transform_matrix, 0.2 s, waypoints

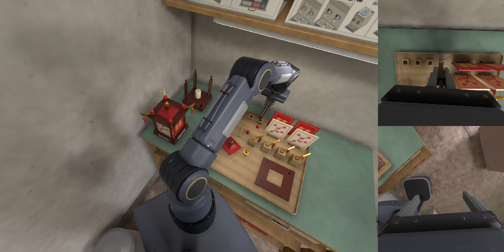R 342 -464 417, 0 0 -100, 0 -100 0, 110. L 656 382 160, 16 8 -98, 45 -89 0, 15. Base. Head 62 55. Camera 7 63 794, 27 51 -82, 88 -47 0
right matrix: 1.000 0.000 -0.002 0.342 0.000 -1.000 0.001 -0.464 -0.002 -0.001 -1.000 0.417; gripper: 0.110
left matrix: 0.879 0.450 0.156 0.656 0.442 -0.893 0.083 0.382 0.177 -0.004 -0.984 0.160; gripper: 0.015
base: 0.000 0.000 0.000
head: 1.081 0.959

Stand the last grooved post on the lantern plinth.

right matrix: 1.000 0.000 -0.003 0.343 0.000 -1.000 0.001 -0.464 -0.003 -0.001 -1.000 0.417
left matrix: 0.942 0.292 0.167 0.631 0.287 -0.956 0.056 0.404 0.176 -0.004 -0.984 0.173; gripper: 0.000
